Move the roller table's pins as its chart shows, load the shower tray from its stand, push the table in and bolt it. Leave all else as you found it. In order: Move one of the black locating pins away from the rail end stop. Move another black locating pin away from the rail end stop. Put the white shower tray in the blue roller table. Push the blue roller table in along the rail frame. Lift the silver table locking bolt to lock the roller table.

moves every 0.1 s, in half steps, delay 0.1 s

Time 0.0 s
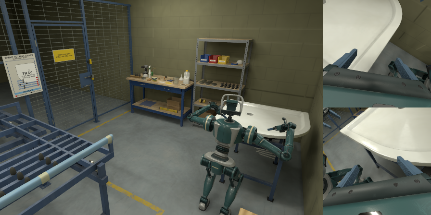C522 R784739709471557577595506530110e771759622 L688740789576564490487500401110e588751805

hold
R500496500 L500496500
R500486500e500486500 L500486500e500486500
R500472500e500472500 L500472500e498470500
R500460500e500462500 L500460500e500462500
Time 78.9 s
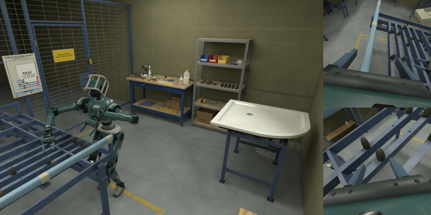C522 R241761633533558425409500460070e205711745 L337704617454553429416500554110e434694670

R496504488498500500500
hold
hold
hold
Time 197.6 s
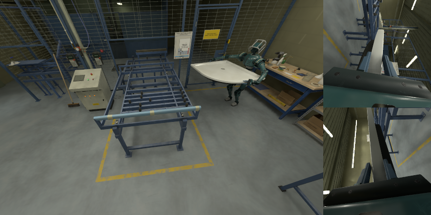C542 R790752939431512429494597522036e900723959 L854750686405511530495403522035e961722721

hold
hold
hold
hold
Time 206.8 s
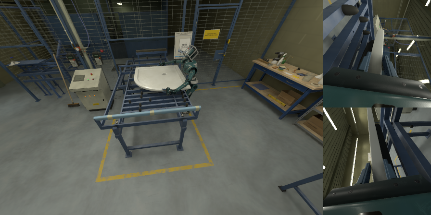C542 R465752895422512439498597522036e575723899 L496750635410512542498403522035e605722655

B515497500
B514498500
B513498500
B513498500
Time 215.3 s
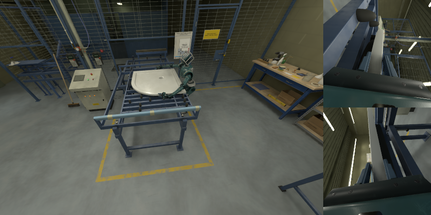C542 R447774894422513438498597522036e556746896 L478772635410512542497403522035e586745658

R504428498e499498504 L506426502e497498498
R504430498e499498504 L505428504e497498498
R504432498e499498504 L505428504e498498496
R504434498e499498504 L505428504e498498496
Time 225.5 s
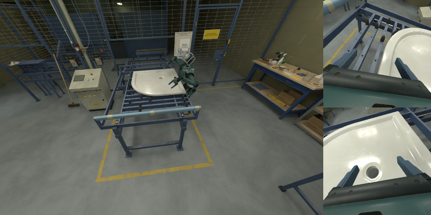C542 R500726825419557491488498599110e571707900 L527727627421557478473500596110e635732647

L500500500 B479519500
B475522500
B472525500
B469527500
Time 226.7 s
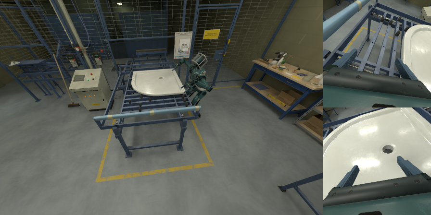C542 R548726792418557491488498599110e617707868 L574727594421557478473499596110e681732616

B456538500
B456538500
B457538500
B459537500
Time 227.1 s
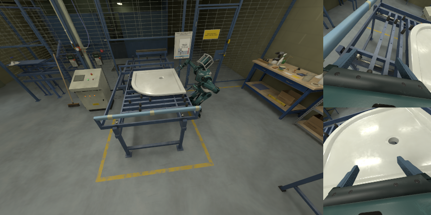C542 R569726778418557491488498599110e638707854 L595727580421557478473499596110e702732602

B461535500
B463533500
B464532500
B466530500
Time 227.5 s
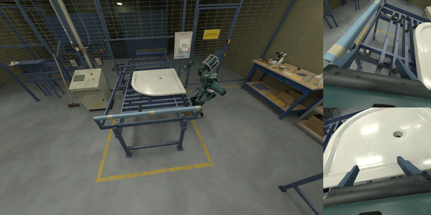C542 R587726765418557491488498599110e657707841 L614727567421557478473499596110e721732588

B469527500
R499500502 B473524500
B476522500
B479519500
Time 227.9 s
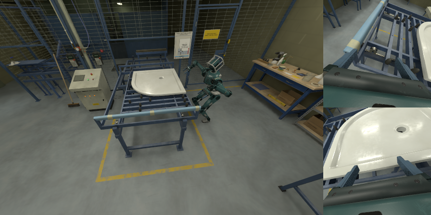C542 R602726755418557491488498599110e672707830 L629727557421557478473499596110e736732578

B483515500
B487512500
B490509500
B494505500
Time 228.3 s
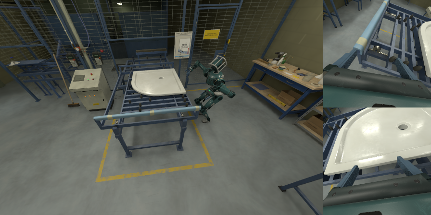C542 R610726750418557492488498599110e681707824 L636727551421557478473499596110e745732572

hold
hold
hold
hold
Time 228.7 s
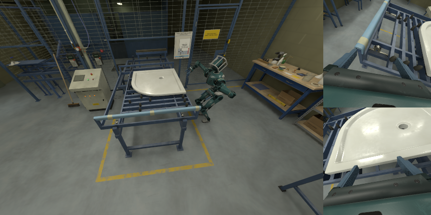C542 R611726749418557491488498599110e682707823 L637727551421557478473499596110e746732571

L497506490500502500500
L492516481500504500500
L484532462500506500500
L477542446500510500500
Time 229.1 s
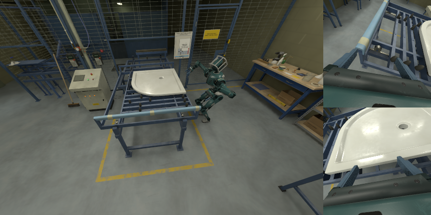C542 R611726749418557491488498599110e682707823 L636729548420557480475499597110e746732571

L473550435500512500500
L471554433500512500500
L472554436498510499500
L471548446497510500496
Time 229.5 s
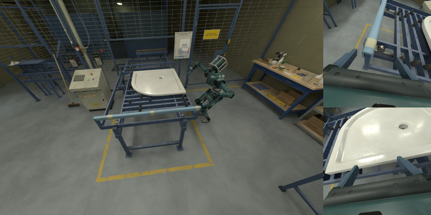C542 R611726749418557491488498599110e682707823 L630741534419557487484499599110e742731570

L470538463
L468530479500502500495
L466526491
L468524495500500500497
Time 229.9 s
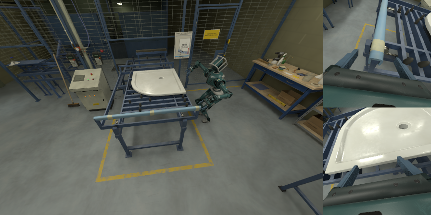C542 R611726749418557491488498599110e682707823 L625748527419557490488500599103e733730570

L470522496
L468522495500500500487
L468520495
L471520498500500500493
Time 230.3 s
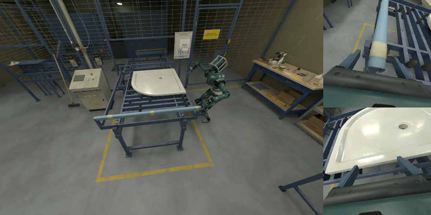C542 R611726749418557491488498599110e682707823 L617754526419558491488500599088e726730571

L480514499
L488508498
L494504498
hold
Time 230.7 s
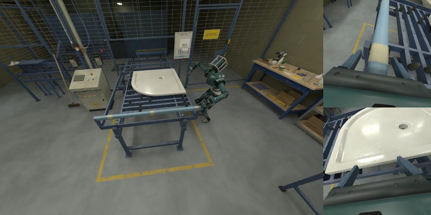C542 R611726749418557491488498599110e682707823 L613757525419558491488500599085e721731571

hold
L502498501500500500460
L500500500500500500460
L500500500500500500460
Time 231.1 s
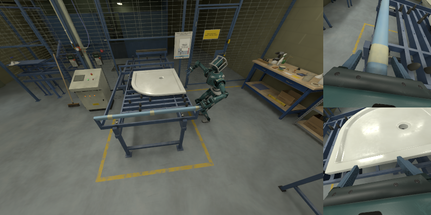C542 R611726749418557491488498599110e682707823 L613756526419557491488500599079e721731571

L500500500500500500460
L501500498500500500460
L500500500500500500460
L500500500500500500460
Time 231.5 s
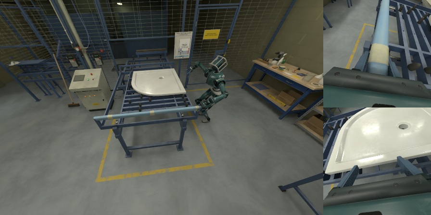C542 R611726749418557491488498599110e682707823 L613756525419557491488500599047e721731571

L501500498500500500490
L500500500502500501490
L500500500502500501490
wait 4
L499500502
L498500509
L496500517504500501500
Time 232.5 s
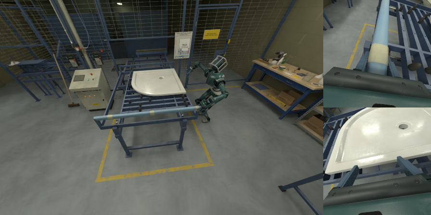C542 R611726749418557491488498599110e682707823 L613756526419558490488501599044e721731571

L495500532
L493500548
L492498565
L489500584
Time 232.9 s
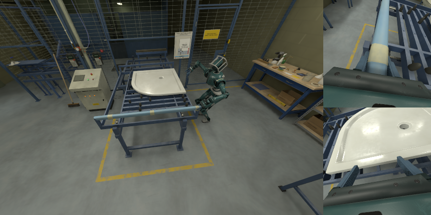C542 R610726748419557492488497599110e682707823 L612756527419557490488501599044e723731571

L487500600
L487500612
L486500620
L485500624
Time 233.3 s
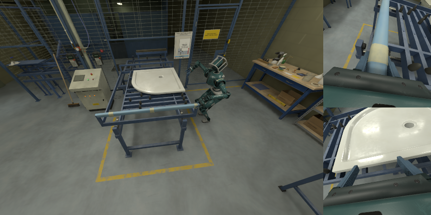C542 R610726748419557492488497599110e682707823 L611756541418557489488501599044e727731570

L485500624
L485500621e496492502
L486500614e489490504
L485500608
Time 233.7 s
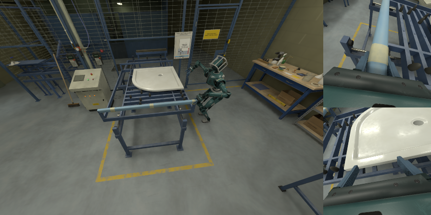C542 R611726749418557492488497599110e682707824 L608756561419557489487501599044e728731570

L486500604
L487500602
L487500602
L488502605
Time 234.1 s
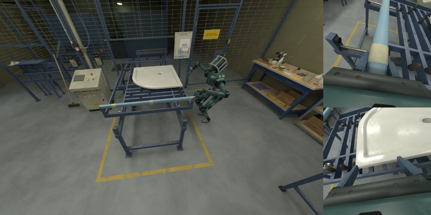C542 R611726749418557492488497599110e682707823 L606756582419557489487501599044e724730571

L488502608
L487502612e443484516
L487502615e438482520
L486502617504502498500e433490523
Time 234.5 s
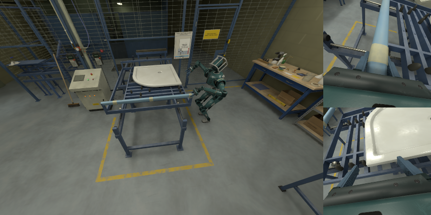C542 R611726748418557492488497599110e682707823 L603756603418557489487501599044e715728573

L488502618e429494528
L486502617e424494534
L486502617e427488537
L486502614
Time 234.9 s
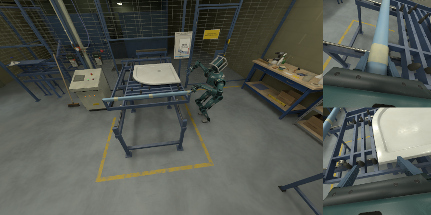C542 R611726749418557492488497599110e682707823 L601756621419557489487501599044e702726578

L487502612
L488502608
L486502607
L488504605e434492563
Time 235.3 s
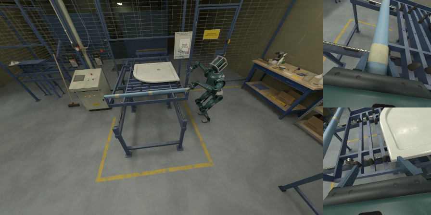C542 R611726749418557492488497599110e682707823 L598756643419557489487501599044e687724588

L488504605
L489504601
L489504597
L490504587
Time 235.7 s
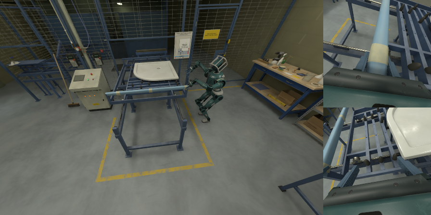C542 R611726749418557492488497599110e682707823 L596756662419557489487501599044e674723601

L490504577e467496558
L493504563
L493504551
L494504536
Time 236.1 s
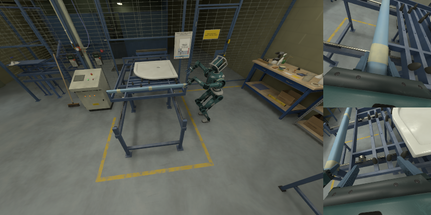C542 R611726749418557492488498599110e682707823 L594756681419557489487501599044e666721615

L497504523
L498504512
L499504504
L499504502
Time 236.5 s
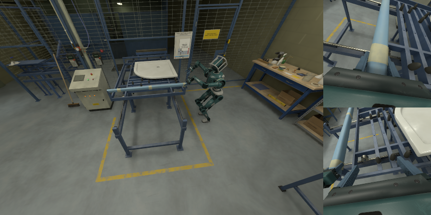C542 R611726749418557491488498599110e682707823 L593756686419557489488501599044e663722621

hold
hold
L500504500503500500540
L500504500503500500540
L498502499504500501539
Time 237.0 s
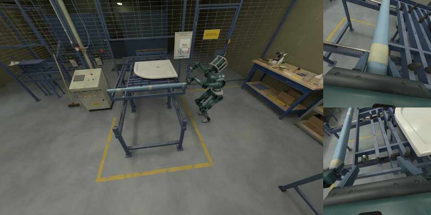C542 R611726749418557491488498599110e682707823 L593756686419557489487501599051e663722621

hold
hold
hold
hold
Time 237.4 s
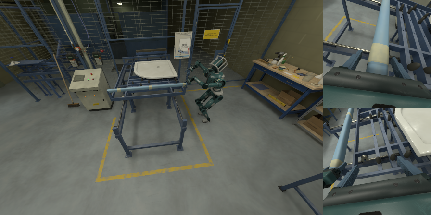C542 R611726749418557491488498599110e682707823 L593756686418557490488499599085e663722620

hold
L502500501
R499504492 L509494502
R498510483 L519488502
R498518468498500499500 L536476503
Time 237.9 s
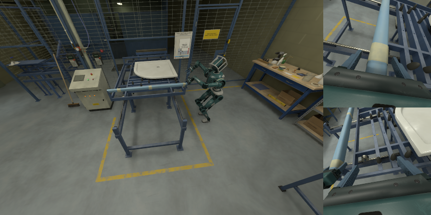C542 R610727748418557491488498599110e682707823 L594755686418557490488499599085e663722620

R496526453 L550466504
R496528441497500500500 L556460494
R499528430 L553460476498500499500
R501522419e450470434 L544464448e531476448
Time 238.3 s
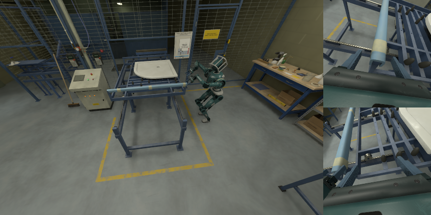C542 R610732737419557491488499599110e675705817 L605748686418557491488499599085e665718618

R501520412e449466423 L536468423e545482428
R502518407e448472415 L531472407500500500500e556492414
R504518406e450480409 L527472402e566500414
R503518403498500499500e456484404 L527472402e572502417
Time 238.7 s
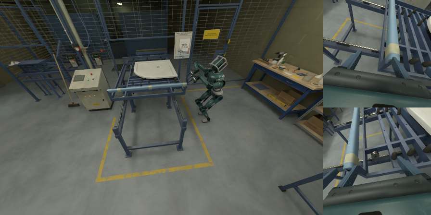C542 R610737717419557490488499599110e664698800 L613741669418557490488499599085e674715603

R504516406 L529472400e578508422
R502516417 L532476405e582510430
R499518430 L537482412e584514437
R494518447 L544488420e586518443
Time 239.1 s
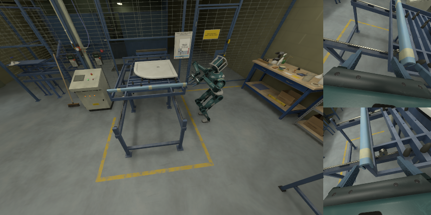C542 R611740698419558490488500599110e656696780 L620735647419557491488499599085e691716586

R489520463 L549494426e587520452
R485520470 L547496435e584522459
R483522476500500500497 L541496443e575520470
R478522483 L527500460e553514481
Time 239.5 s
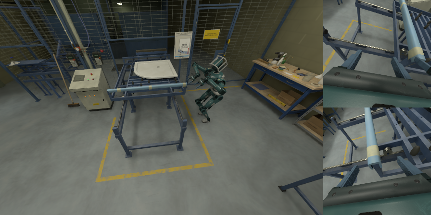C542 R609745690419558490488500599110e653698770 L630734632419557491488499599085e710720575

R473522489500500500497 L515500478
R469522493
R468522495500500500496 L501500498
R467524497
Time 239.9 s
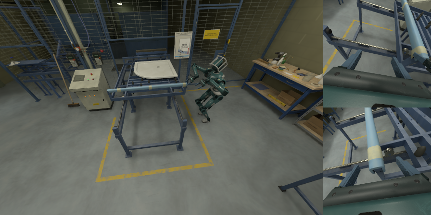C542 R603749687419558490488500599104e651701767 L633734628419557491488499599085e718723573

R468522498499500502488
R468522498
R471520498500498500494
R478514498
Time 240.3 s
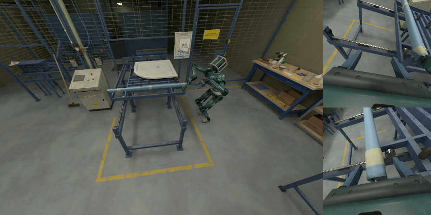C542 R595755687419557490488500599085e649705765 L633734627419558490488499599085e718723573

R488508498500500500500
R496504499
R498502499
hold
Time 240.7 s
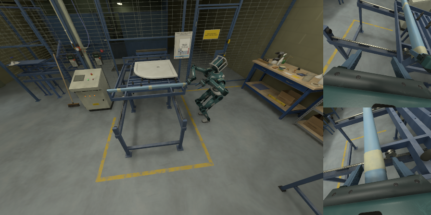C542 R593756686419558490488500599085e648707765 L633734627419558490488499599085e718723573

R500500500500500500460
R500500500500500500460
R500500500500500500460
R500500500500500500460
R500500500500500500460
